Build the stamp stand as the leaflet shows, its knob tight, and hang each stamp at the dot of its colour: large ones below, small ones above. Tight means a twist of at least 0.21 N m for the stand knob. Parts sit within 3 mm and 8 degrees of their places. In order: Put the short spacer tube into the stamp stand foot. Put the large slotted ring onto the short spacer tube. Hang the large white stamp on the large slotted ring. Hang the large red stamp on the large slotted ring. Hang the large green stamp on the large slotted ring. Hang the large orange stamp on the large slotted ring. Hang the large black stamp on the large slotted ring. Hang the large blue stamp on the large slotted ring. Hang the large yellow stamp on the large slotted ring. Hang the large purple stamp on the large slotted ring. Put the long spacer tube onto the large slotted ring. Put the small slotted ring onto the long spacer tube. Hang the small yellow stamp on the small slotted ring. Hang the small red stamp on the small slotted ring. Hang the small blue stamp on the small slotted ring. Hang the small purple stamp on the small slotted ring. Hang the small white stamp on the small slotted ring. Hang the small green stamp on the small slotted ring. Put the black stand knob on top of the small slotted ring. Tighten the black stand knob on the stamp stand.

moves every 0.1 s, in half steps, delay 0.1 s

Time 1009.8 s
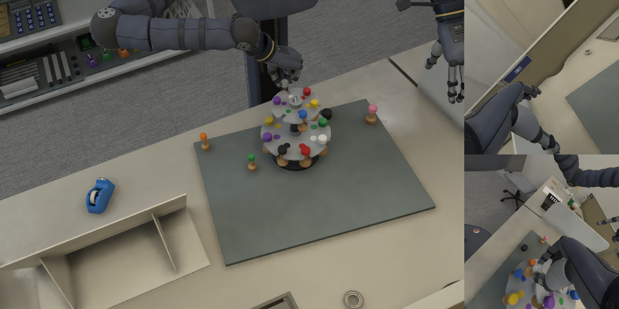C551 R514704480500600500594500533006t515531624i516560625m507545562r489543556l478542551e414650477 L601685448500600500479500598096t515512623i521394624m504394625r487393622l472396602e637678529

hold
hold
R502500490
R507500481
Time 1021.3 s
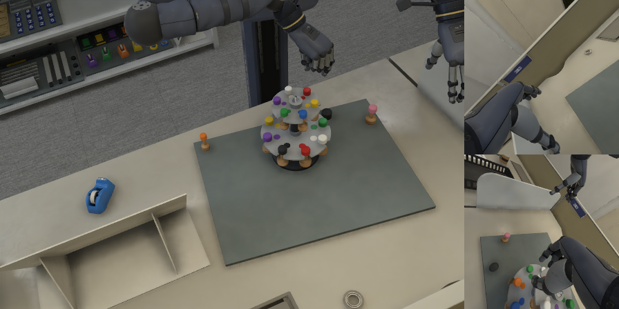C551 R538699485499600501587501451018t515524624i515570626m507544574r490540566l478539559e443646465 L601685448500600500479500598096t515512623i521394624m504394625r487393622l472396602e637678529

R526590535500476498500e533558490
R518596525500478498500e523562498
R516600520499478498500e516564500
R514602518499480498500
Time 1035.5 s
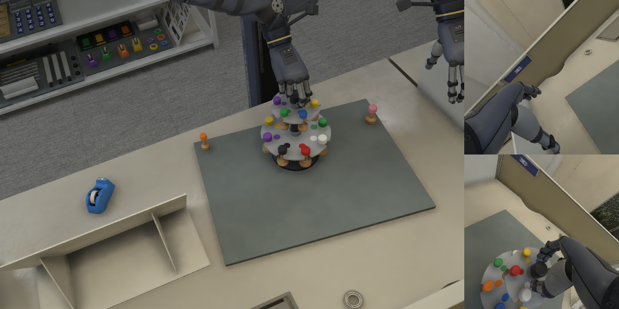C551 R520700462502600499553498415042t515517624i524574625m506575625r490542561l478540555e434616476 L601685448500600500479500598096t515512623i521394624m504394625r487393622l472396602e637678529

R500500502500414498500t500501500l501499504
R502500500500432498500r500499503e482474522
R500498500500450498500r500500502
R500496498500458500500l500500501
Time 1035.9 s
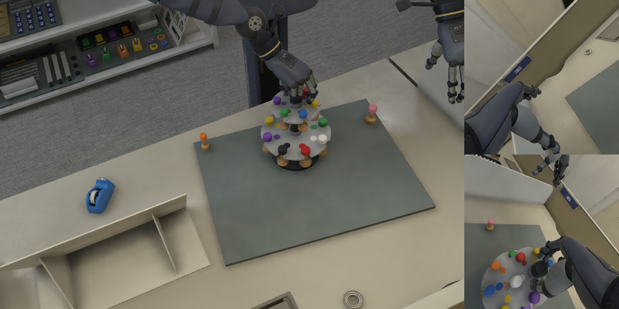C551 R520700463502600500589498454041t515518624i524574625m506575625r490540565l479539559e429612481 L601685448500600500479500598096t515512623i521394624m504394625r487393622l472396602e637678529

R500498498500458500500r500500501e490512498
R500500498499458498500e464562481
R498502500500450498500e451600471
R496500499500442500500e464616470
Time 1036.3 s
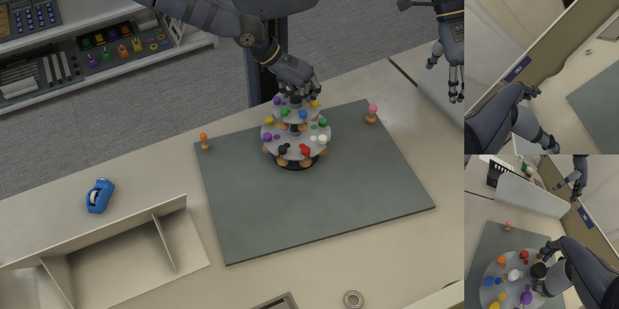C551 R521700463503600500598498480041t515518624i524574625m506575625r490540565l478539560e425617480 L601685448500600500479500598096t515512623i521394624m504394625r487393622l472396602e637678529

R498500500500438500500e480608474
R500500500500432500500
R500500500500418500500
R501500502500404500500
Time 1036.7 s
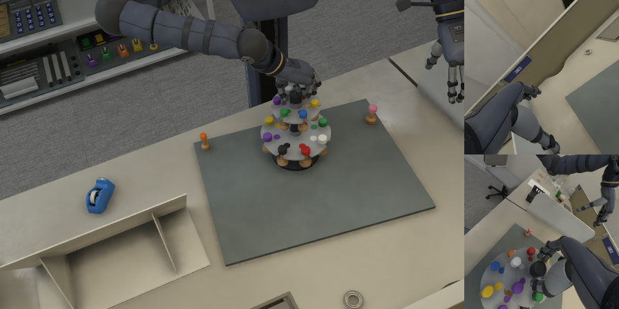C551 R520700463501600502592498538041t515518624i524574625m506575625r490540565l478539560e423641472 L601685448500600500479500598096t515512623i521394624m504394625r487393622l472396602e637678529

R500502500500396500500e577534466
R500502500500394500500
R502500500500392500500e599510473
R502500500498392501500
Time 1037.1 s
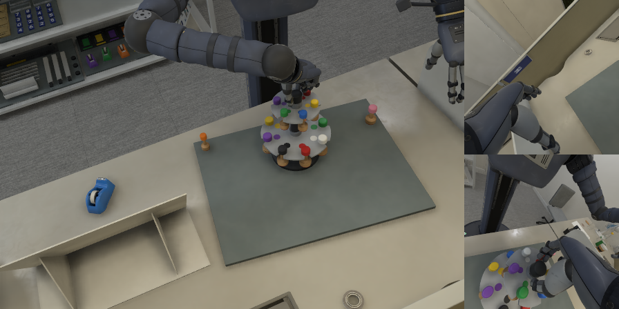C551 R520700463501600504547497588041t515518624i524574625m506575625r490540565l478539560e436647467 L601685448500600500479500598096t515512623i521394624m504394625r487393622l472396602e637678529

R500500498498392501500e600496488
R500502498498396501500
R500502498497412503500e576476500
R500500500497434503500e557464504
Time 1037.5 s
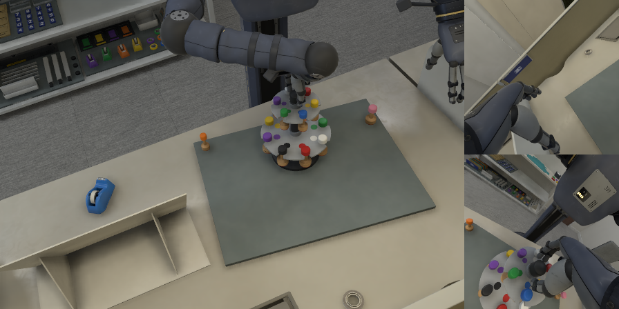C551 R520700463500600503470497595041t515518624i524574625m506575625r490540565l478539560e457648463 L601685448500600500479500598096t515512623i521394624m504394625r487393622l472396602e637678529

R498498500498464501500
R498500500
hold
hold
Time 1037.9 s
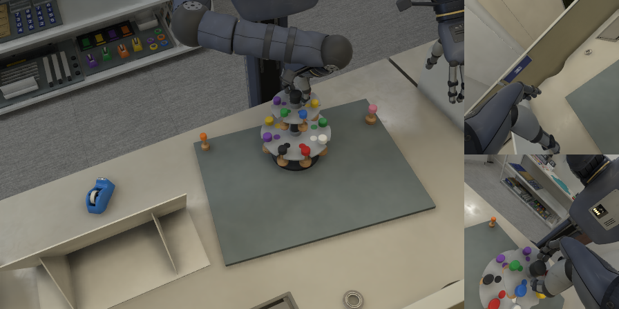C551 R520700463498600502450497586041t515518624i524574625m506575625r490540565l478539560e464643464 L601685448500600500479500598096t515512623i521394624m504394625r487393622l472396602e637678529

Rt500505500i500495500m500495500
hold
Rt500505500i500495500m500495500
Rt500504500i500494500m500495500
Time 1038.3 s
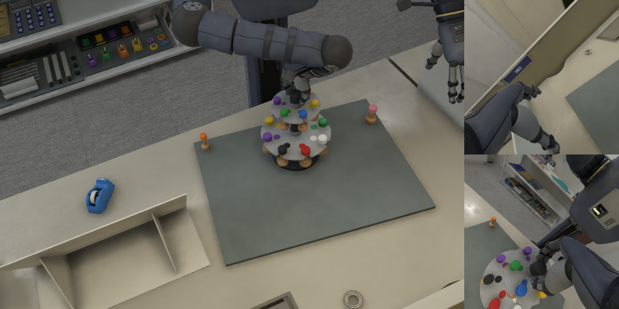C551 R520700463498600502450497586033t515522624i524570626m506570625r490540565l478539560e464643464 L601685448500600500479500598096t515512623i521394624m504394625r487393622l472396602e637678529

Rt500504500i500495500m500495500
Rt500504500i500497500m500495500
Rt500501500m500499500
Rt501508498i499494498m500497498r500501499l501501499
Rt501514496i499491497m500494497r500500497l501500497
Rr500500497l501500497
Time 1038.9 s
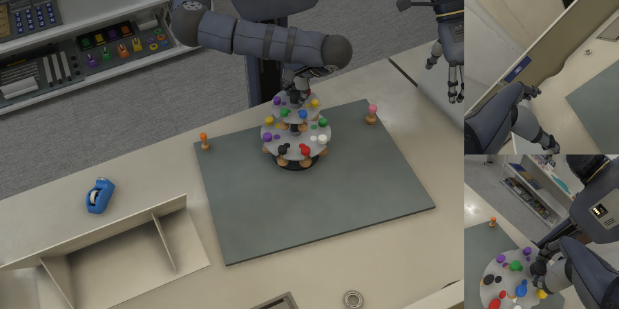C551 R520700463498600502450497586025t515526624i524567626m506566625r490540565l479539559e464643464 L601685448500600500479500598096t515512623i521394624m504394625r487393622l472396602e637678529

R500500500500510500500t501513497i499491498m500493498r500500497l501500497
R500500500500538500500r500500497l501500497
R498500500500568500500e453502499
R498500500500590500500t502513497r500500497l500500498
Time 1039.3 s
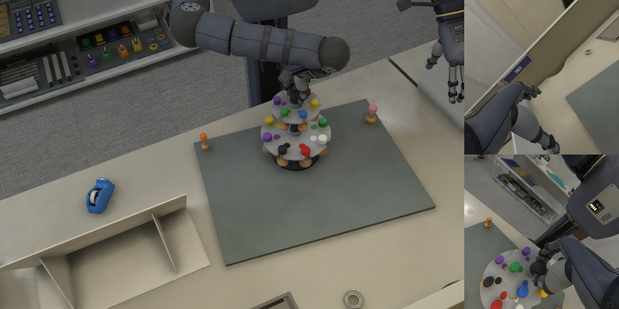C551 R520700463498600502461497592024t514527624i524566626m507566625r490540561l479539556e461644464 L601685448500600500479500598096t515512623i521394624m504394625r487393622l472396602e637678529

R500500500500600500500t503515496i499491498l500500498e416498506
R500500500500602500500t503517495i498490497m499492497r500501497
R498500500500604500500t503519495i498489497m499491497l500501498e403492519
R498500500500604498500e403480527
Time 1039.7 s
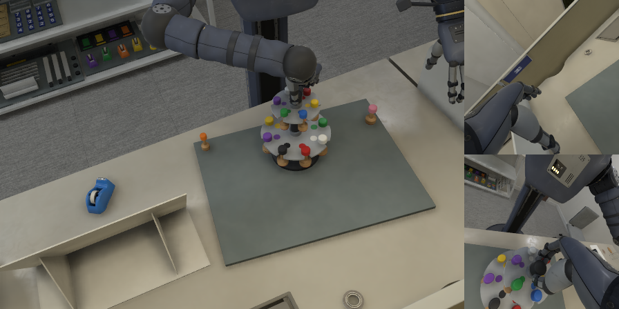C551 R520700463499600503541498591024t514527624i524566626m506565625r490540558l479539553e439643466 L601685448500600500479500598096t515512623i521394624m504394625r487393622l472396602e637678529

R498500500499604498500r500501499
R498500500498604500500t503519494m500492497l500501499
R500500500500600500500e439452536
R500500500500586498500r499502499l500501499e467434533
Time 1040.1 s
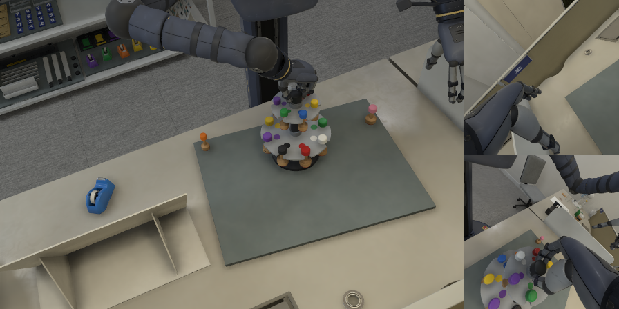C551 R520700462501600502593498535023t514527624i524566626m506565625r490541557l478541551e423635474 L601685448500600500479500598096t515512623i521394624m504394625r487393622l472396602e637678529

R500500500499574498500
R502500500498564500500t503518495l500501500e521396530
R502500500500552500500
R500500500500542500500t503519495
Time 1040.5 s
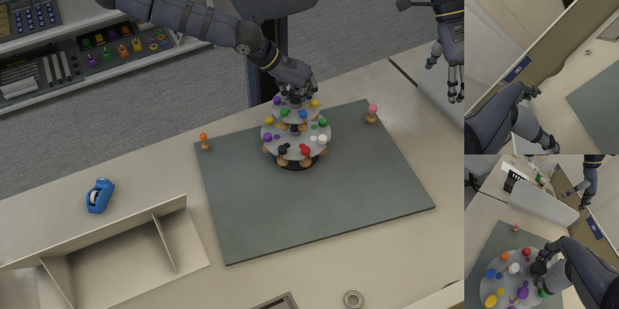C551 R520700462503600501599497487023t515526624i524565626m506565625r490543556l478542551e423621478 L601685448500600500479500598096t515512623i521394624m504394625r487393622l472396602e637678529

R500500502500538500500t503515497i499492498m500495498e542436523
R500500502501536502500t503515496
R500500502502536500500e490522491
R500502502500548500500t504517495i498491497m500493497e469562474
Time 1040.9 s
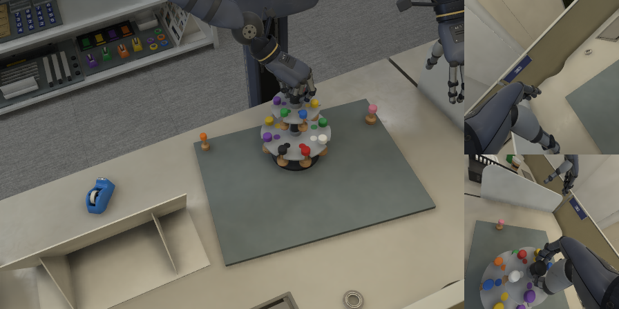C551 R520700463502600500590498456024t514526624i524565626m506565625r490543556l478542551e430609482 L601685448500600500479500598096t515512623i521394624m504394625r487393622l472396602e637678529

R500502502500570500500t505519495i498490497m499492497e486572464
R500500500500588500500i498489497m499491497
R502500500500600500500
R504500501500604502500m500492497e601490474
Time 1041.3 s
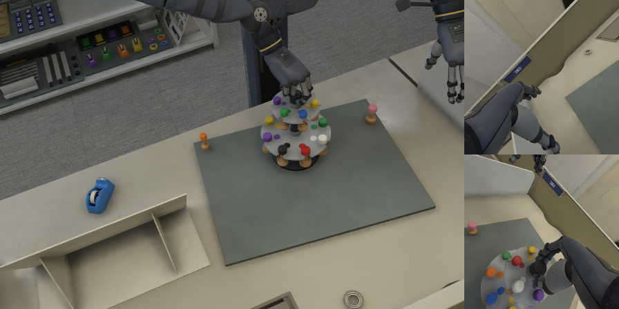C551 R519700463503600500561498421023t515527624i524566626m506565625r490543556l478542551e430618477 L601685448500600500479500598096t515512623i521394624m504394625r487393622l472396602e637678529

R502500500500604502500
R502500500500600502500e610490488
R502500500500588502500
R502500500500566502500t504520494
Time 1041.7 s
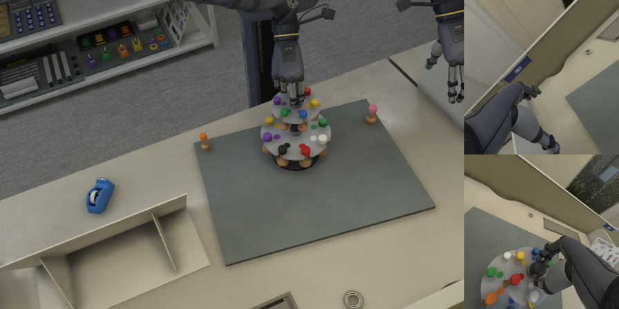C551 R520700463502600498489498401023t514526624i524565626m506564625r490543556l478542551e452616472 L601685448500600500479500598096t515512623i521394624m504394625r487393622l472396602e637678529

R502500500500534502500
R502500500502512500500
hold
hold
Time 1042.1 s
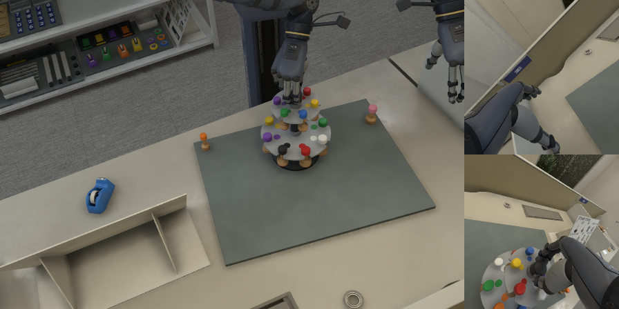C551 R520700463501600497460497408023t514527624i524565626m506565625r490543556l478542551e460617472 L601685448500600500479500598096t515512623i521394624m504394625r487393622l472396602e637678529

Rt503513497i499493498m500495498
R502500500500496502500t501503500i500498500m500499500
R500500500500482502500t500499500i500501500m500501500
R500500500502464500500t500498500i500502500m500502500
R500502498502434500500t500497500i500503500m500503500e437496505
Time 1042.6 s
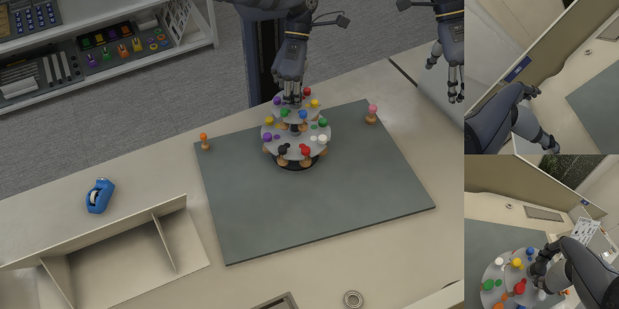C551 R520700463500600496465497406026t514525624i524566626m506566625r490543556l478542551e459616472 L601685448500600500479500598096t515512623i521394624m504394625r487393622l472396602e637678529

R500502500502406500500t500495500i500507500m500505500r500500501l500500501
R498500501500396500500t501493500i500508500m500508500r500498504l501498503e387512513
R496498501500394498500t501496500i500505500m500506500r500499503l501497504
R498498501500402500500t501499500r500498506l500499504e403516523
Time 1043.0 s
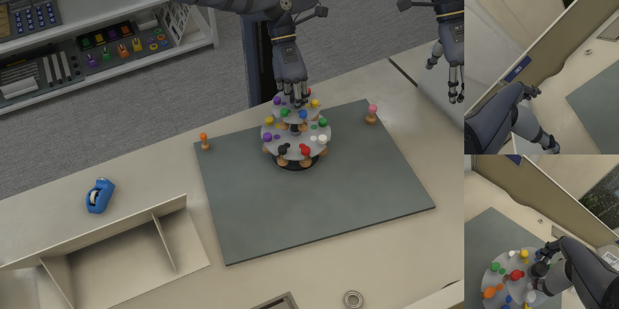C551 R520701463502600498537498407040t514519624i524574626m506573625r490542558l478541553e435618475 L601685448500600500479500598096t515512623i521394624m504394625r487393622l472396602e637678529

R498500500500410500500r500500504l500500502e432502526
R500500498500422498500r500500504l500500502e463482526
R500498498500438498500i500500499r500500502
R500498498500450498500r500500502l501500502
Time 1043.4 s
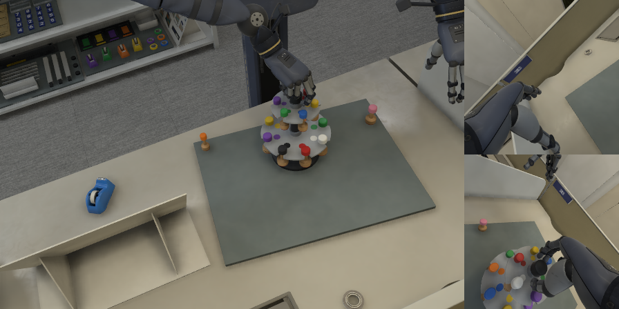C551 R520701463502600500582498443041t515519624i524575626m506575625r490541563l478540556e426617479 L601685448500600500479500598096t515512623i521394624m504394625r487393622l472396602e637678529

R500498498500456498500r500500502e488512499
R500498498500454500500l501500502e472552487
R499500498500448500500r500499501e465590477
R499502498500442500500e469608474
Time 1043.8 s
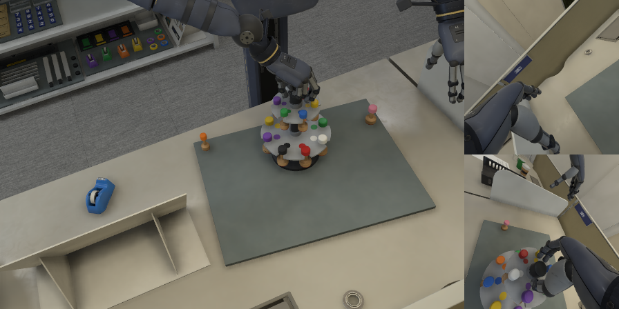C551 R520700463502600501598498481041t515519624i524575625m506575625r490541566l479540559e421625478 L601685448500600500479500598096t515512623i521394624m504394625r487393622l472396602e637678529

R498502500500438500500e485604476
R500500502500428500500e506602475
R500500500500412500500
R500502498500398500500
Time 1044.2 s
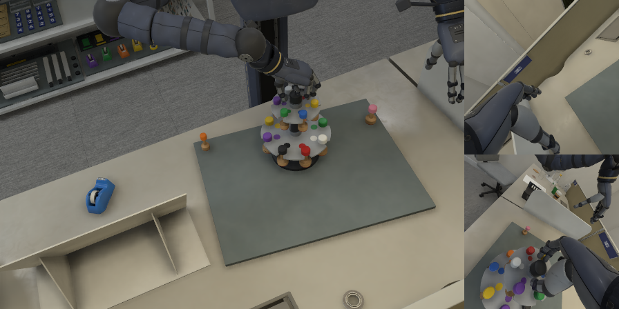C551 R520700463501600502595498532041t515519624i524575625m506575625r490540566l479540559e423646472 L601685448500600500479500598096t515512623i521394624m504394625r487393622l472396602e637678529

R502500499500392500500
R504500501500392500500e599518467
R504500501500392500500
R502500500498392501500e606488481
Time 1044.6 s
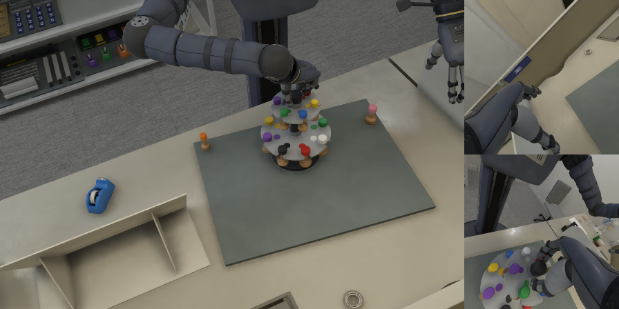C551 R520700462501600503543497590041t515519624i524575625m506575625r490540566l479540559e443652465 L601685448500600500479500598096t515512623i521394624m504394625r487393622l472396602e637677529

R500500500498392501500e602478488
R500498500498400501500e590470496
R502500500497414503500e576456502
R500500498497438503500e552452507
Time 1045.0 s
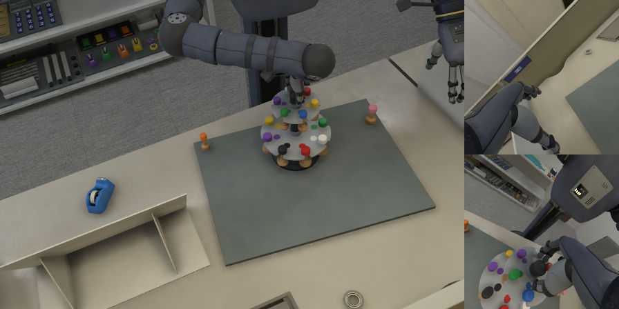C551 R520701463499600503468497595041t515519624i524575625m506575625r490540566l479540559e461646464 L601685448500600500479500598096t515512623i521394624m504394625r487393622l472396602e637678529

R498498500498472501500
hold
R499500498
hold
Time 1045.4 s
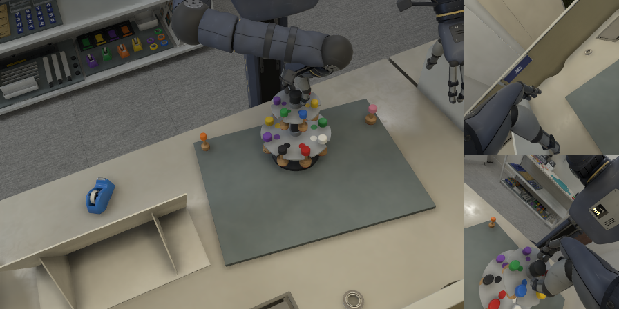C551 R520700463498600502450497586041t515519624i524575625m506575625r490540566l479540559e464642464 L601685448500600500479500598096t515512623i521394624m504394625r487393622l472396602e637678529

Rt500505500i500496500m501495500
hold
Rt500505500i500496500m500495500
R498500500500498500500t500504500i500496500m500495500
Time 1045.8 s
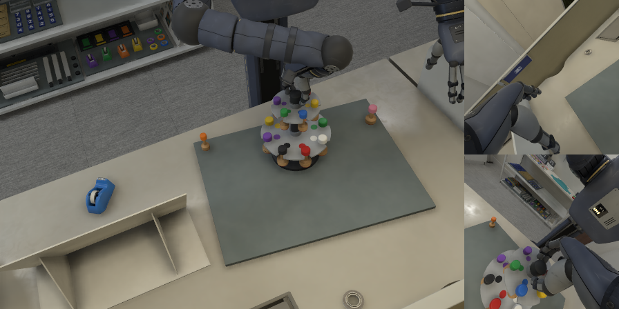C551 R520700463498600502450497587033t515523624i524571625m507570625r490540566l479540559e464642464 L601685448500600500479500598096t515512623i521394624m504394625r487393622l472396602e637678529

Rt500504500i500496500m500495500
Rt500504500i500496500m500499500
Rt500499500i500496501m500501500
R500500500t500501499i500501500m500499499
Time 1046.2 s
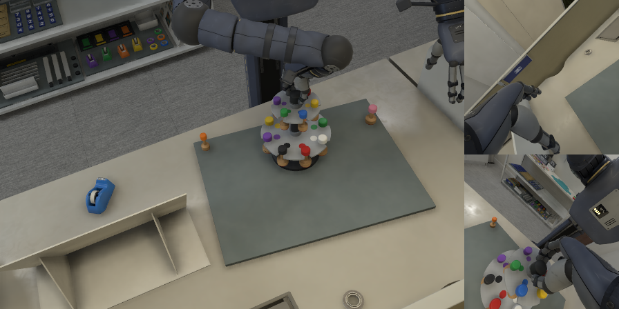C551 R520700462498600502449497586027t515526625i524568625m506568626r490540566l479540559e464642464 L601685448500600500479500598096t515512623i521394624m504394625r487393622l472396602e637678529

Rt500508498i499498499m500494498r500500499
Rt501515497i499495498m500492498r500500497l500500497
R500500500500516500500t501515497i499494499
R500500500500548500500i499494499m499492498r500500497
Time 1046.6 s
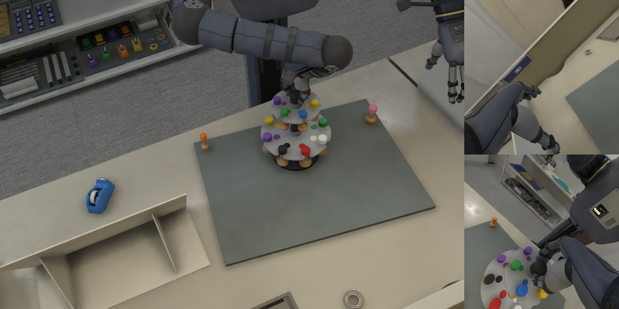C551 R520700462497600502453497588024t515528624i524567625m507567625r490540563l479540557e463643464 L601685448500600500479500598096t515512623i521394624m504394625r487393622l472396602e637678529

R500500502500574500500m499492497r500500497l501501498e447500499
R498500501500592500500i499493498l501501498
R500500500500600500500t501515496r500500497l501501498e414496507
R500500500500602498500t502517495i499493498m500492497r500501497l500500498
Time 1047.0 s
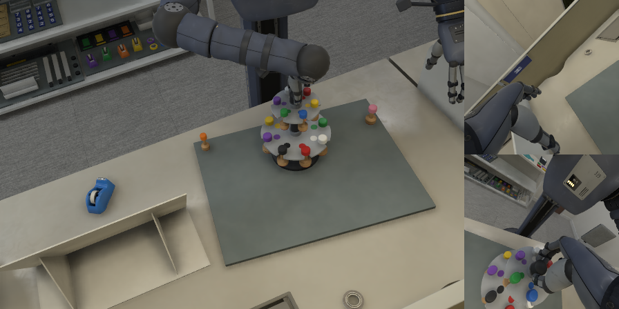C551 R520701462498600503507498600024t515528624i524566625m506567625r490540561l479541555e453643464 L601685448500600500479500598096t515512623i521394624m504394625r487393622l472396602e637678529

R500500500499604498500t502518495i499492498m500491497l500500498e402488521
R500500502500604500500r500501498l500500498
R500500502500602500500t501519494r500501498l500501498e416472533
R500500500500602498500
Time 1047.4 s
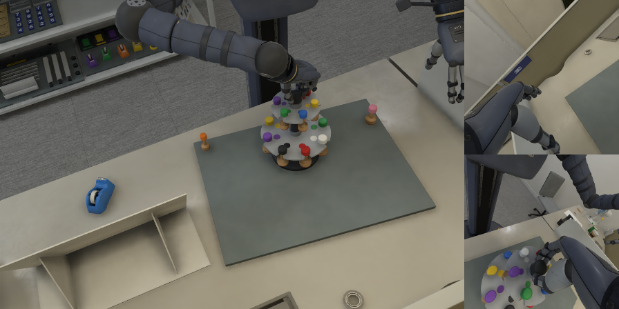C551 R520701462500600503576498565023t515528624i524566625m506566625r490541558l479541552e433640468 L601685448500600500479500598096t515512623i521394624m504394625r487393622l472396602e637678529

R502500500500596498500t502519494r500501499e448444536
R502500500500582498500
R502500500498570500500
R504500499498560500500r499501499e526404529
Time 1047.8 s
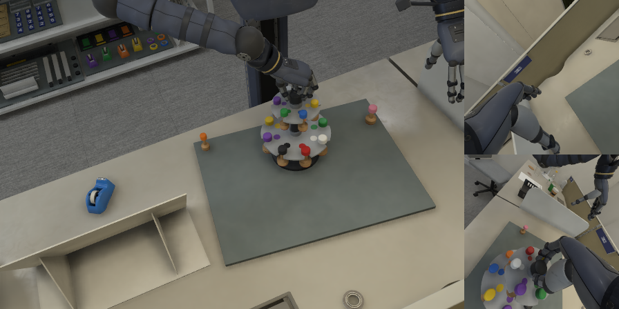C551 R519701463502600501600498498023t514528624i524566625m506566625r490542557l478542551e423624477 L601685448500600500479500598096t515512623i521394624m504394625r487393622l472396602e637678529

R504500499500544498500
R504500499500530500500e551418525
R502500499500526500500
R502500499500526500500e563428530
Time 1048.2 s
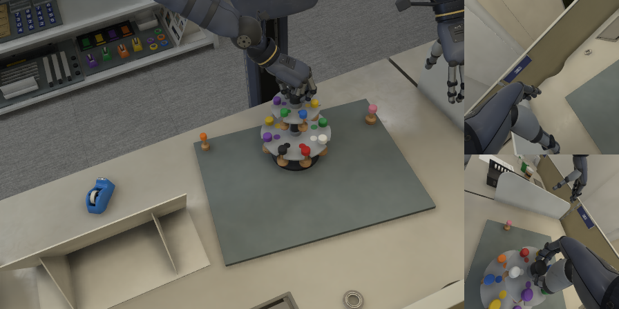C551 R520701463503600500596497471023t514528624i524566625m506566625r490543556l478542551e433605483 L601685448500600500479500598096t515512623i521394624m504394625r487393622l472396602e637678529

R502500499501526502500
R502500500502524500500
R502500499500524500500e471530485
R500500498500530500500t505520494i498493498
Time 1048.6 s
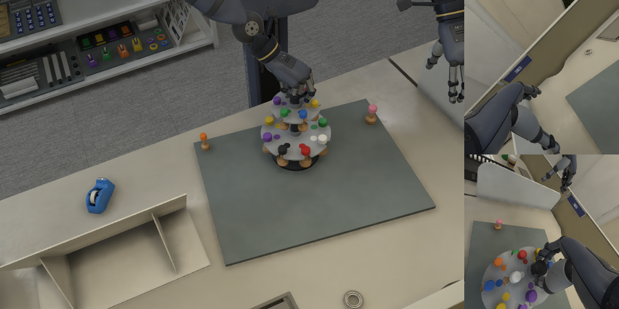C551 R520701463503600500589498454023t513528624i524565625m506566625r490543556l478542551e435603485 L601685448500600500479500598096t515512623i521394624m504394625r487393622l472396602e637678529

R500500500500552502500
R502500499500578500500e509534471
R502500499500596500500
R502500499498602500500e588494479
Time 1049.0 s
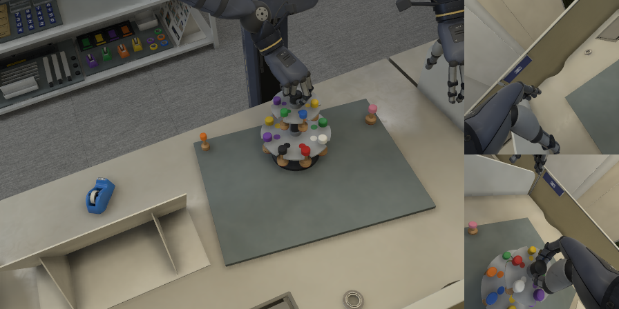C551 R519701463503600500561498421023t515528624i524566625m506566625r490543556l478542551e433609481 L601685448500600500479500598096t515512623i521394624m504394625r487393622l472396602e637678529

R502500499500604500500
R502500499500604502500e612490491
R502500499500594502500
R502500499500578502500e563532479
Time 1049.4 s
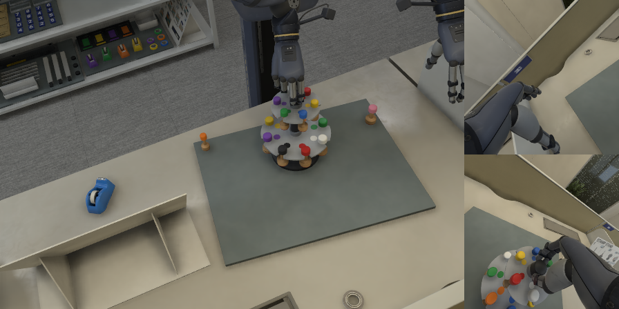C551 R520701463502600497489497401023t515528624i524566625m506566625r490543556l478542551e453608477 L601685449500600500479500598096t515512623i521394624m504394625r487393622l472396602e637678529

R500500498501550502500e529542476
R500500498502522500500
hold
hold
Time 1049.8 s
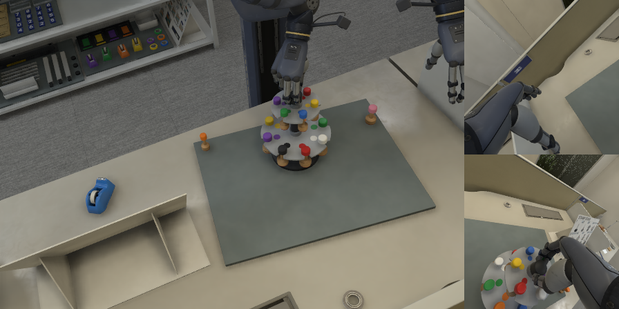C551 R520701463501600497460497409023t515528624i524566625m506566625r490543556l478542551e462613473 L601685448500600500479500598096t515512623i521394624m504394625r487393622l472396602e637678529

Rt502517495e496512493
R500500498500496500500t501508498i499497499m500496499e488518489
R499500498500482500500t500499500i500501500m500501500e476520490
R500500498502464500500t500499500i500502500m500502500
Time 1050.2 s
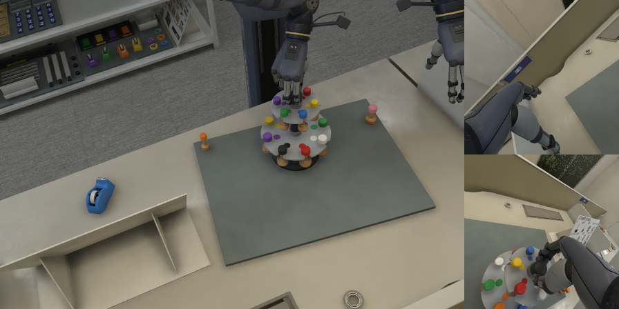C551 R520701463501600497465497406025t515526624i524567625m505566625r490543556l478542551e459616472 L601685448500600500479500598096t515512623i521394624m504394625r487393622l472396602e637678529

R500500498502434500500t500498500i500503500m500504500
R498500500500406500500t500497500i500504500m500504500e405504509
R496500501500394500500t500494500i500506500m500506500r500498502l500499501
R496500501500394500500t499494500m501505500r500498506l500499503e387516521
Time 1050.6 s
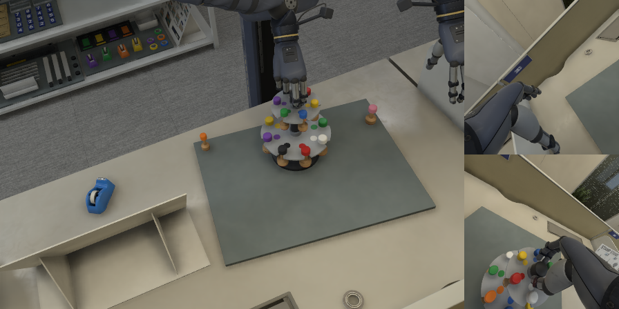C551 R520701462501600498527498404034t515522624i524571625m505572625r490542556l478541551e440618473 L601685448500600500479500598096t515512623i521394624m504394625r487393622l472396602e637678529

R498500501500400498500t500496500i500503500r500500505l500499503
R500500502500408498500t500499500r500500503l501499506e432506526
R500500500500422500500r500500502l501499503
R500500500500436498500r500500502l500500503
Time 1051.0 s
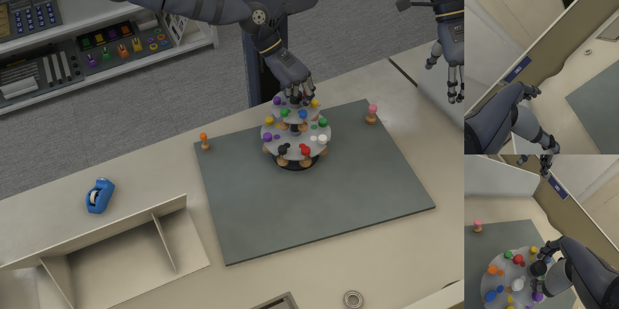C551 R520701463502600500578498437041t515518624i524574625m506575625r490541561l478540556e427620477 L601685448500600500479500598096t515512623i521394624m504394625r487393622l472396602e637678529

R500498500500448498500r500500502l500500502
R500498498500452498500r500500502e491506502
R500498498500450500500r500500502e478548488
R500500498500446500500r500500502e470588478
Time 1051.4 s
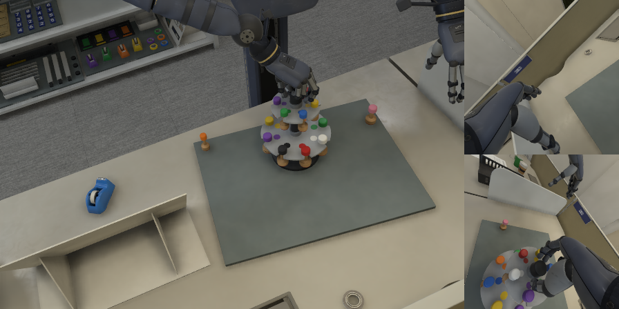C551 R520700463502600501597498478041t515519624i524574625m506575625r490541564l478540559e422622478 L601685449500600500479500598096t515512623i521394624m504394625r487393622l472396602e637678529

R498502500500440500500l501499501e479600476
R498502500500438498500r500499501e493598478
R500500500500426498500e513600474
R502500500500408500500
